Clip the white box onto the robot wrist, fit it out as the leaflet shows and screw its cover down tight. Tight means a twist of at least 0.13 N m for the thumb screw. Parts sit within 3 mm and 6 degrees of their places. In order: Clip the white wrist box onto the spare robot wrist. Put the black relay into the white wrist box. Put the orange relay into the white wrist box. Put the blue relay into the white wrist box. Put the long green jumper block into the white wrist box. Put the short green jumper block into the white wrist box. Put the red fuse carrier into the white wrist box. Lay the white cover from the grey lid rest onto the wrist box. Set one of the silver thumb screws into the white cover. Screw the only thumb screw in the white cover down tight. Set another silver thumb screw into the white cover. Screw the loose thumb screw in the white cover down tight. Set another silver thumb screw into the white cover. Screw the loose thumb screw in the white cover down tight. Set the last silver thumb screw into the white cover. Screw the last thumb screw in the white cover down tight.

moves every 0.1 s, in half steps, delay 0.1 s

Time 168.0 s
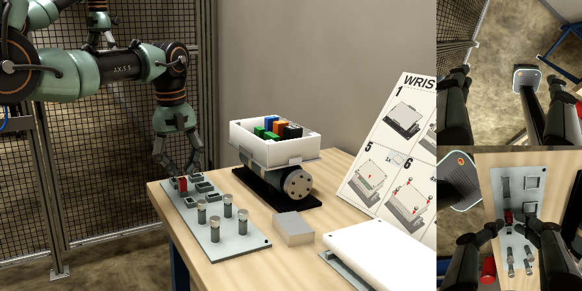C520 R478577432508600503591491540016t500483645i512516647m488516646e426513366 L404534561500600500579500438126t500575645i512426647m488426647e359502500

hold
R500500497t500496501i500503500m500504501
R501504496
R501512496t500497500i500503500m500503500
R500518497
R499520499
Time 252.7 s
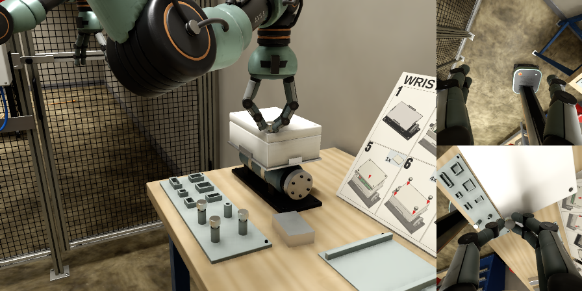C520 R524549422500600499597500478009t500485645i512512646m488510646e482508356 L404534535500600500581500442126t500575645i512426647m488426647e363502473

R500498497501602499500
R501498499500604500500
R501498499500602500500
R500498497499600499500
R500498497500600500500
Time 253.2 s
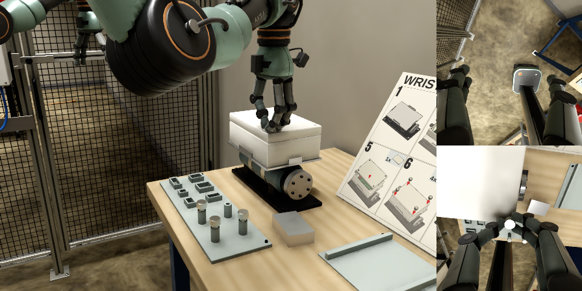C520 R524549422499600499537500407009t500485645i512512646m488510646e482508355 L404534535500600500581500442126t500575645i512426647m488426647e363502473

R500498497500592500500
R500498497500572500500
R500498497500542500500
Rt500513495i500491497m500491497
Rt500511495i500493497m500492497
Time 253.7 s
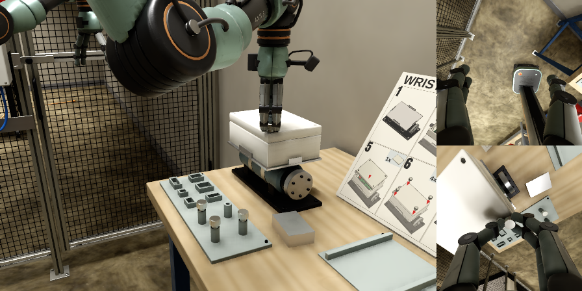C520 R524549422499600500483500401009t500485645i512512646m488511646e482508355 L404534535500600500581500442126t500575645i512426647m488426647e363502473

Rt500513495i500491497m500491497
Rt500510496i500493497m500492497
Rt500504499i500498499m500497499
Rt500499500i500501500m500501500
Rt500498500i500502500m500502500
Rt500497500i500503500m500504500
Rt500496500i500504500m500505500
R499498499t500495500i500506500m500508500
Rt500497499m500506500
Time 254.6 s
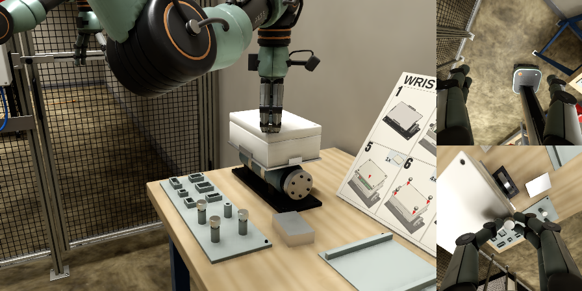C520 R524549421499600500484500401020t500479646i512517646m488516647e482507355 L404534535500600500581500442126t500575645i512426647m488426647e363502473

Rt500499499
Rt500501500m500501500
R497498497500496500500
R499498499500470500500
R499498499500440500500
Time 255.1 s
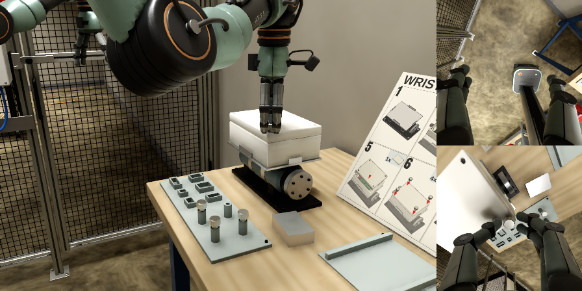C520 R524549421499600500493500400024t500479646i512520646m488520647e483507355 L404534535500600500581500442126t500575645i512426647m488426647e363502473

R499498499500418500500
R499498499500406500500
R497496500500398500500
R497496500500398500500
R499498499501398499500
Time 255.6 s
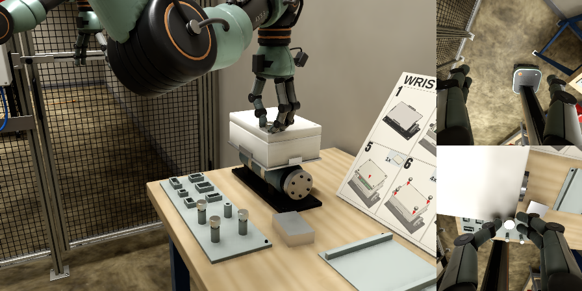C520 R524549422499600499565500424024t500479646i512520646m488520647e483508356 L404534535500600500581500442126t500575645i512426647m488426647e363502473

R497498497501396499500
R497498497500400500500
R499498499500400500500
R499498499500398500500
R499498499500398500500
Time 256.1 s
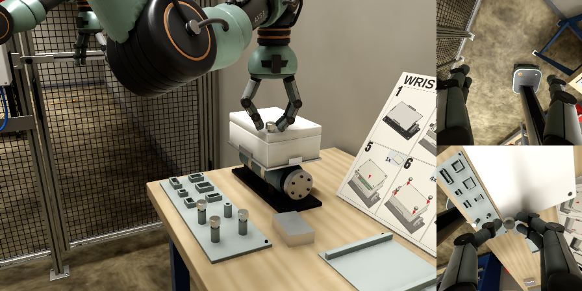C520 R524549422500600499599500512024t500479646i512520646m488520647e482508356 L404534535500600500581500442126t500575645i512426647m488426647e363502473

R499496499500398500500
R499496499500398500500
R499498496500400500500
R499500496500398500500
R499498499501398499500
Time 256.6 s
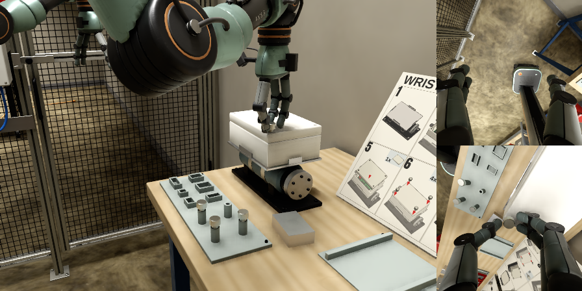C520 R524548422501600500538500593024t500479646i512520646m488520647e483507355 L404534535500600500581500442126t500575645i512426647m488426647e363502473

R497498500501398499500
R499498499500398500500
R499498499500398500500
R499498499500398500500
R499498499500398500500
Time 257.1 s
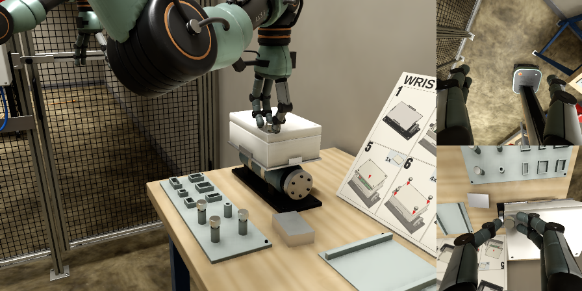C520 R524548422500600501444499583024t500479646i512520646m488520647e483507355 L404534535500600500581500442126t500575645i512426647m488426647e363502473

R499498499500400500500
R497498497501398499500
R497498497501398499500
R499498499499398499500
R499498499499398499500
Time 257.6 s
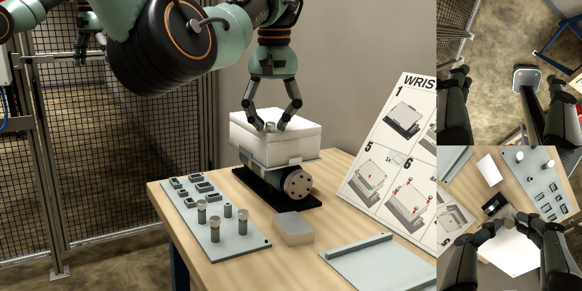C520 R524548422500600501400500501024t500479646i512520646m488520647e482507355 L404534535500600500581500442126t500575645i512426647m488426647e363502473

R497498500500400500500
R499498499500410500500
R499498499500428500500
R499498499500458500500
hold
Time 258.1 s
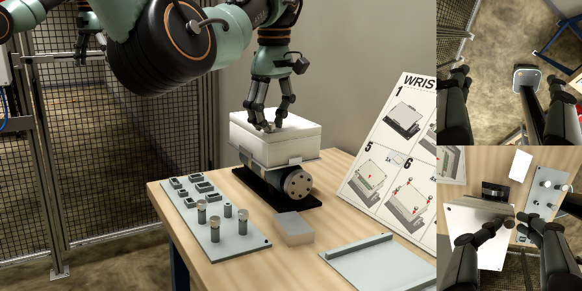C520 R524548421499600500424499435024t500479646i512520646m488520647e482508356 L404534535500600500581500442126t500575645i512426647m488426647e363502473

hold
hold
Rt500506500i500495500m500495500
hold
Rt500506500m500495500
Rt500501500i500495500m500495500
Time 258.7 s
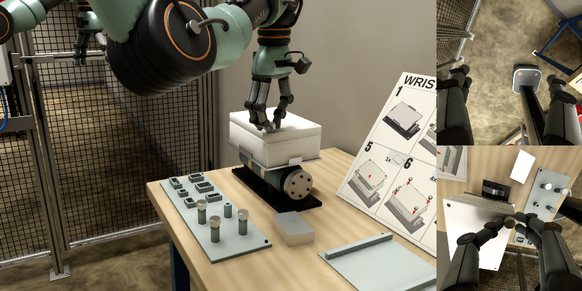C520 R524548422499600500424499434016t500483646i512516646m488516647e482508356 L404534535500600500581500442126t500575645i512426647m488426647e363502473

R497498497t500500499i500495500m500495500
Rm500495500
Ri500500499m500494500
Rt500505499i500498499m500498499
Rt500511496i500494498m500495497
Rt500513495i500492497m500493496
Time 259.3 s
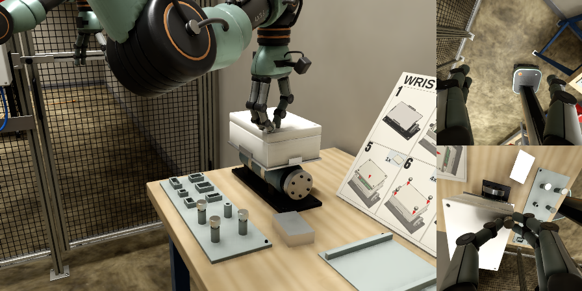C520 R524548421499600500424499434012t500482646i512512646m488511647e482508356 L404534535500600500581500442126t500575645i512426647m488426647e363502473

R499496499500516500500
R497496497500544500500t500511496
R497496497501572499500m500492497
R499496499501590499500
R499496499500600500500t500512496
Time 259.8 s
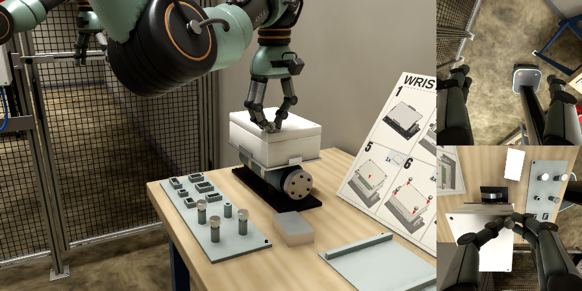C520 R524549422499600501405500469010t500484645i512511646m488511646e482508355 L405534535500600500581500442126t500575645i512426647m488426647e363502473

R497496500500602500500i500493497m500491496
R497496500500602500500t500513495i500491497m500490496
R496496499500604500500t500514494m500489496
R497496500500604500500t500515493i500490496m500489495
R497496500500602500500
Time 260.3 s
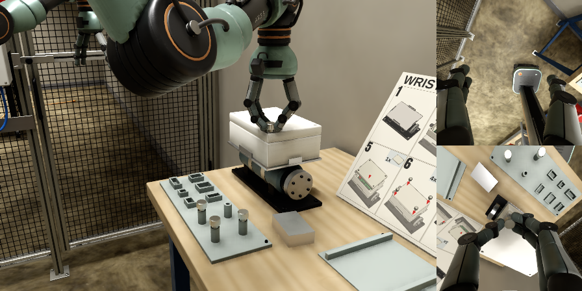C520 R524549422500600501421500561009t500484646i512511646m488511646e482508356 L405534535500600500581500442126t500575645i512426647m488426647e363502473

R497496500500602500500
R499496499501602499500
R499496499501604499500
R497496500500604500500
R499496501500602500500
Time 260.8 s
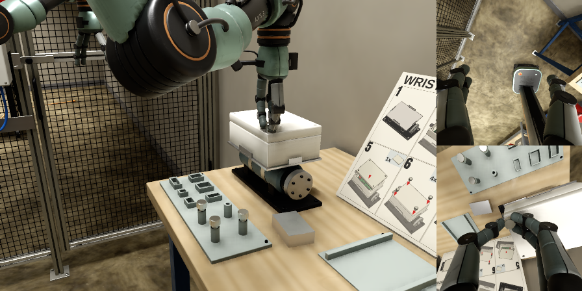C520 R524549422501600500505499600009t500485645i512511646m488511646e482508356 L404534535500600500581500442126t500575645i512426647m488426647e363502473

R499496501500604500500
R497496500500600500500
R497496500500600500500
R499496499501602499500
R499496499501602499500
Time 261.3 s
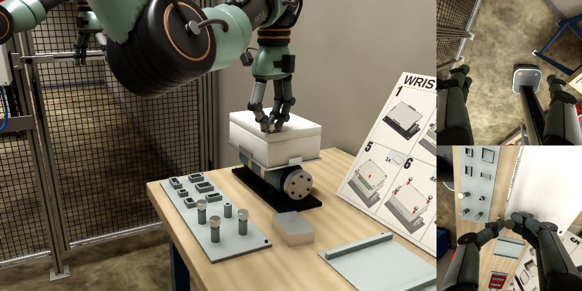C520 R524549422501600499586500552009t500485645i512510646m488511646e482508355 L404534535500600500581500442126t500575645i512426647m488426647e363502473

R499496499500604500500
R499496499500602500500
R499496499500600500500
R499496499500602500500
R499496499500602500500
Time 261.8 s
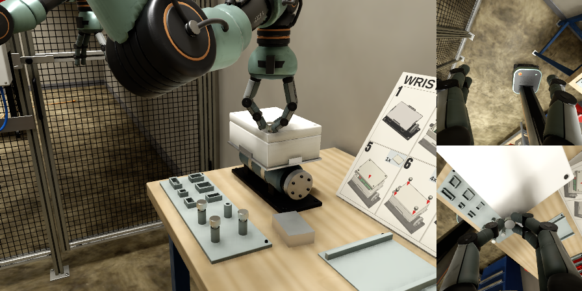C520 R524549422500600499595500467009t500485645i512511646m488511646e482508355 L404534535500600500581500442126t500575645i512426647m488426647e363502473

R499496499500604500500
R499496499500602500500
R499496499500602500500
R499496499500594500500
R497496497500582500500
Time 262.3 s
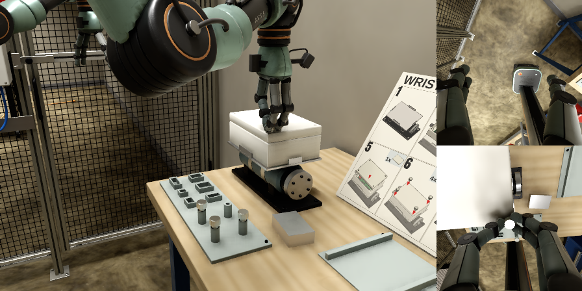C520 R524549422499600499525500403009t500485645i512511646m488511646e482508356 L404534535500600500581500442126t500575645i512426647m488426647e363502473

R497496497500556500500
R497496497500526500500
hold
hold
R497496497500500500500t500511496i500492497m500492497
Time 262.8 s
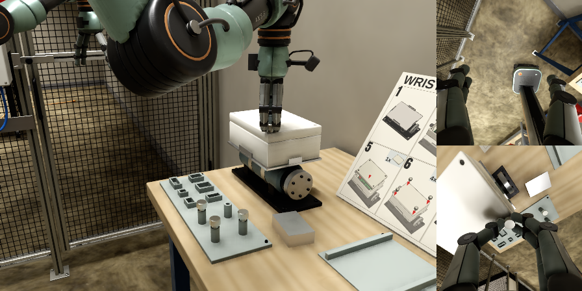C520 R524549421499600500482500402012t500483646i512511646m488512647e482508355 L404534535500600500581500442126t500575645i512426647m488426647e363502473

Rt500504499i500497499m500497499
Rt500499500i500501500m500501500
Rt500498500i500502500m500502500
Rt500497500i500504500m500503500
Rt500497500i500505500m500504500
Rt500496499i500508500m500506500
Rt500498499i500506500
Rm500504500
hold
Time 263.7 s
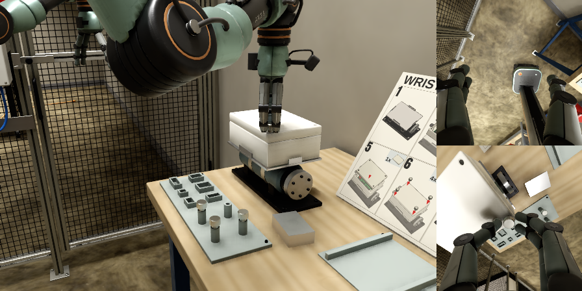C520 R524548421499600500482500402023t500478645i512519646m488518646e483507355 L404534535500600500581500442126t500575645i512426647m488426647e363502473

R499498499500496500500
R499498499500470500500
R499498499500440500500
R499498499501418499500
R497498497501406499500
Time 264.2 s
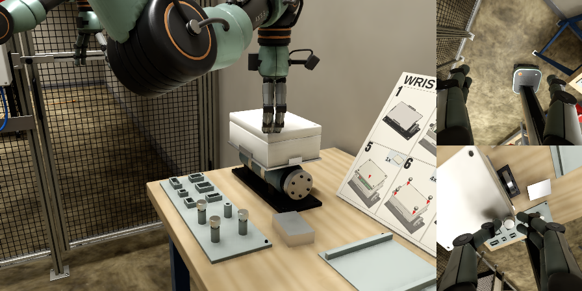C520 R524549421499600499514500401024t500479645i512520646m488520647e482507355 L404534535500600500581500442126t500575645i512426647m488426647e363502473

R497498497500400500500
R499498499500396500500
R497498500500396500500
R499496499500396500500
R499496499500396500500
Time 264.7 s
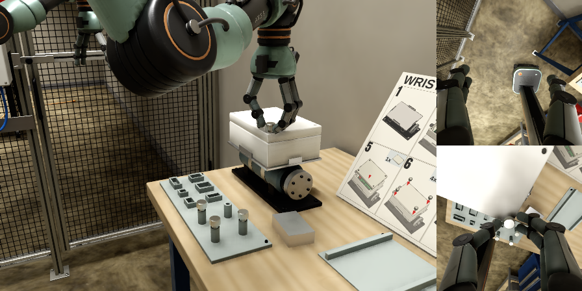C520 R524549422500600499589500454024t500479645i512520646m488520647e482508356 L404534535500600500581500442126t500575645i512426647m488426647e363502473

R499498499501398499500
R499498499501396499500
R499498499500398500500
R499498499500398500500
R499498499500400500500
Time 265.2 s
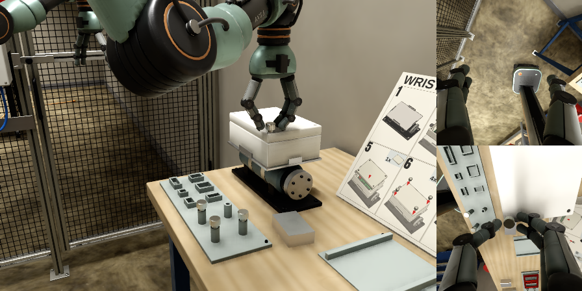C520 R524548422501600500588500548024t500479645i512520646m488520647e483507355 L404534535500600500581500442126t500575645i512426647m488426647e363502473

R499496499500398500500
R499496499500396500500
R499498499500396500500
R497500497500400500500
R497498497501400499500
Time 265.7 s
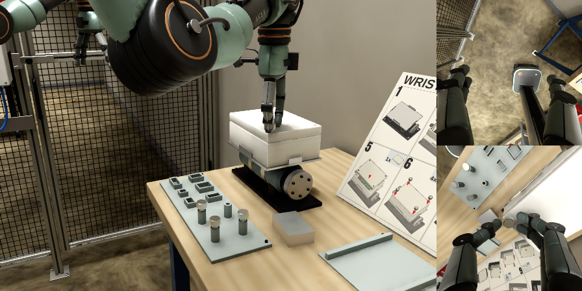C520 R524548422501600500519499598024t500479645i512520646m488520647e483507356 L404534535500600500581500442126t500575645i512426647m488426647e363502473

R499498499501396499500
R499498499500398500500
R499498499500396500500
R499498499500398500500
R499498499499398499500
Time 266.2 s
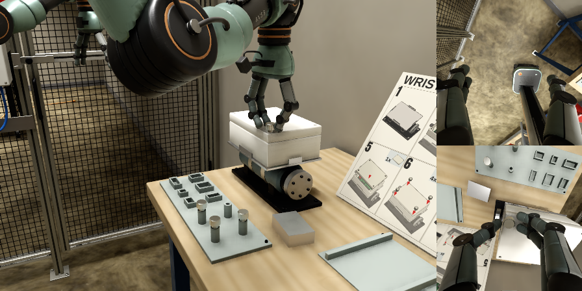C520 R524548422500600501430499571024t500479645i512520646m488520647e483507355 L404534535500600500581500442126t500575645i512426647m488426647e363502473

R497498500501398499500
R496498499500400500500
R497498497500400500500
R499498499500398500500
R499498499500410500500
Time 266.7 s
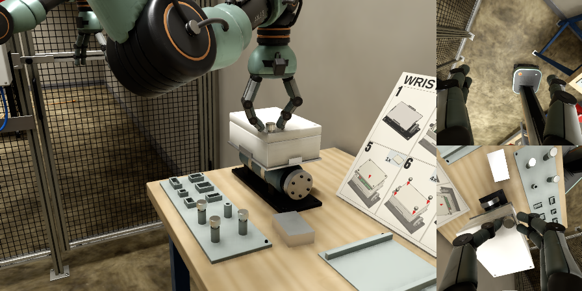C520 R523548422499600501402499483024t500479645i512520646m488520647e482508356 L404534535500600500581500442126t500575645i512426647m488426647e363502473

R499498499501426499500
R499498499501460499500
R499498499500486500500
hold
hold
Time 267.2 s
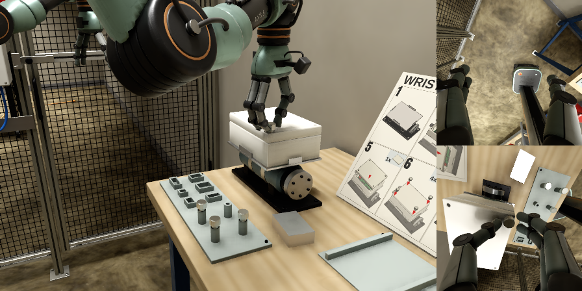C520 R524548422499600501425499434024t500479645i512520646m488520647e483507356 L404534535500600500581500442126t500575645i512426647m488426647e363502473

Rt500503500i500497500m500496500
Rt500504500i500496500m500495500
Rm500495500
Rt500504501i500496501m500495500
Rt500504501i500496501m500495500
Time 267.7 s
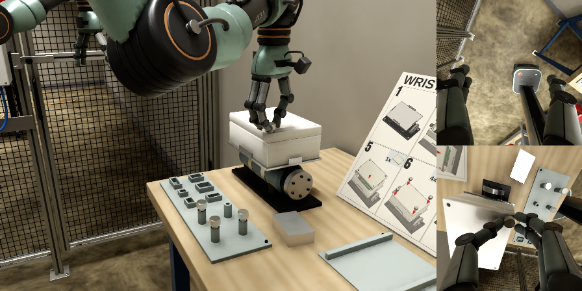C520 R524548422499600501424499435016t500482645i512516646m488515647e483507356 L404534535500600500581500442126t500575645i512426647m488426647e363502473

Rt500499500i500496500m500495500
Ri500494500m500495500
R497498497i500494500m500499500
Rt500506499i500497499m500498499
Rt500511497i500495497m500495497
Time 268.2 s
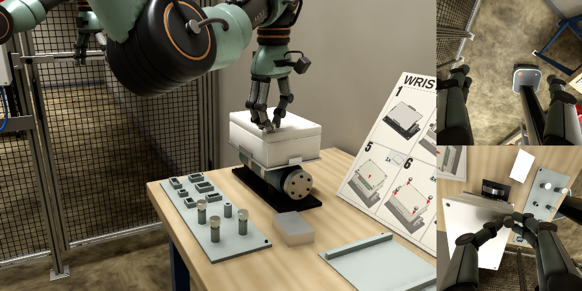C520 R523548421499600501424499435013t500481646i512512648m488511647e482508355 L404534535500600500581500442126t500575645i512426647m488426647e363502473

R500498500500504500500t500514495i500493496m500492496
R499498499500530500500t500512496
R497496497500560500500i500491496
R497496497500582500500
R497496497500596500500
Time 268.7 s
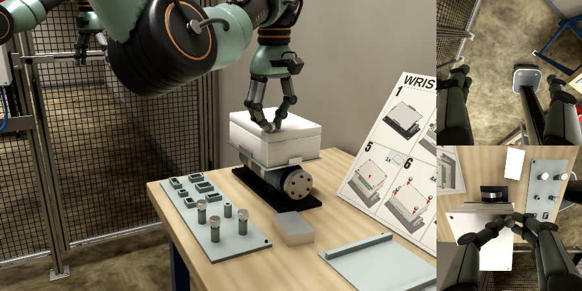C520 R524548422499600501405499470009t500484646i512512646m488510646e483508356 L405534535500600500581500442126t500575645i512426647m488426647e363502473

R497498497500598500500i500492497m500493498
R497498497500602500500t500512495i500491496
R497498497500602500500t500513494i500490496m500492497
R497498497500602500500t500515493i500489495m500491496
R496498499500602500500m500490496
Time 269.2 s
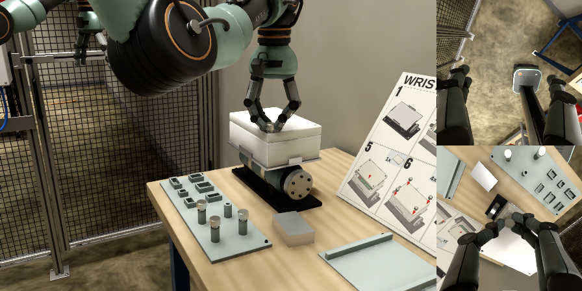C520 R524548422500600501420499560009t500485645i512512646m488510646e483507355 L404534535500600500581500442126t500575645i512426647m488426647e363502473

R496498499500604500500i500488495
R496496499500604500500
R497496500501602501500
R497496500501602501500
R497496500500602500500
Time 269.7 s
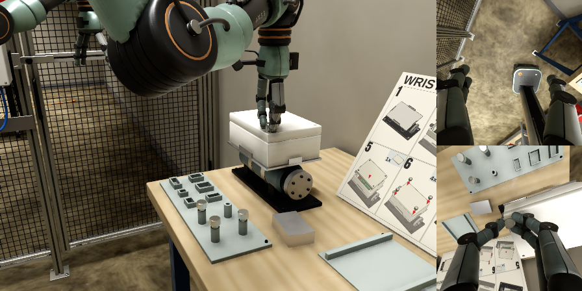C520 R524548422501600501506499600009t500485645i512512646m488509646e483507355 L405534535500600500581500442126t500575645i512426647m488426647e363502473

R496498501500602500500
R496498501500602500500t500514495i500490496m500492497
R497496500500602500500t500515493i500489495m500491496
R497496500500604500500
R499498501500602500500
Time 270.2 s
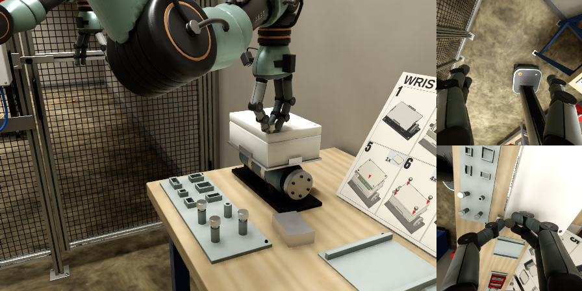C520 R524549422501600499586500551009t500485645i512512646m488509646e482508356 L404534535500600500581500442126t500575645i512426647m488426647e363502473

R499498501501600499500
R499496501501602499500
R499498501500602500500
R499498501500602500500
R500498500500604500500
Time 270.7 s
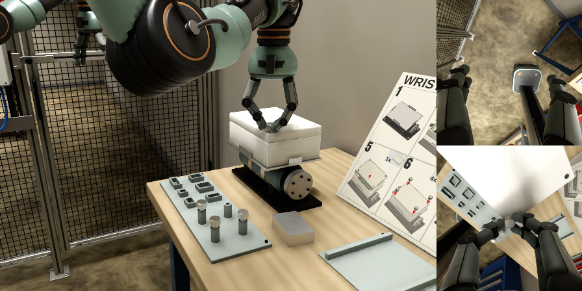C520 R524549421500600499591500459009t500485645i512512646m488509646e482508356 L404534535500600500581500442126t500575645i512426647m488426647e363502473

R500498500501602499500
R500498500501604499500
R500498500500604500500
R500498500500602500500
R500498497500590500500
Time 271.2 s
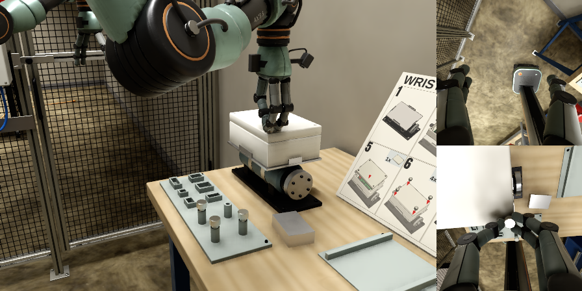C520 R524549422499600499526500403009t500485645i512512646m488510646e482508356 L404534535500600500581500442126t500575645i512426647m488426647e363502473

R500496497500572500500
R500496497500540500500
R500498497500514500500
hold
hold
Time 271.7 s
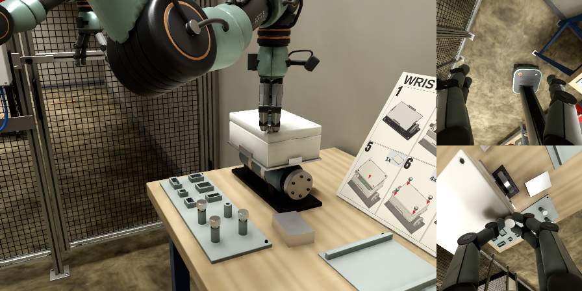C520 R524549422498600500483499402009t500485645i512512646m488510646e482508356 L404534535500600500581500442126t500575645i512426647m488426647e363502473

Rt500511496i500491497m500493498
Rt500504499i500497499m500498499
Rt500499500i500501500m500501500
Rt500498500i500502500m500502500
Rt500497500i500503500m500503500
R499498499t500496500i500504500m500504500
R499498499t500495500i500505500m500509500
Rt500497500m500509500
Rt500499500i500503500m500506500
